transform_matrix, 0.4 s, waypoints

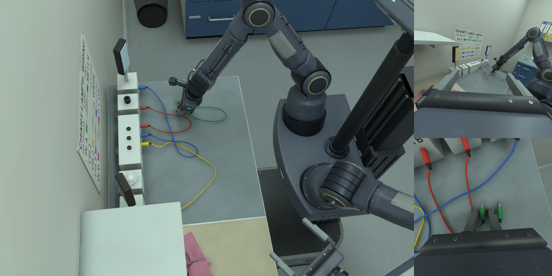R 509 -255 15, 37 -8 -93, -21 -98 0, 24. L 285 370 334, 58 -81 -7, -80 -58 12, 110. Base. Camera 570 619 1348, -10 -48 -87, -99 13 4
right matrix: 0.906 -0.206 0.369 0.509 -0.190 -0.979 -0.078 -0.255 0.377 0.000 -0.926 0.015; gripper: 0.024
left matrix: 0.140 -0.803 0.579 0.285 0.016 -0.583 -0.812 0.370 0.990 0.123 -0.069 0.334; gripper: 0.110
base: 0.000 0.000 0.000

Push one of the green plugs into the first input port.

right matrix: 0.908 -0.205 0.367 0.509 -0.189 -0.979 -0.079 -0.255 0.375 0.002 -0.927 0.013; gripper: 0.000
left matrix: 0.139 -0.803 0.580 0.285 0.015 -0.583 -0.812 0.370 0.990 0.122 -0.070 0.334
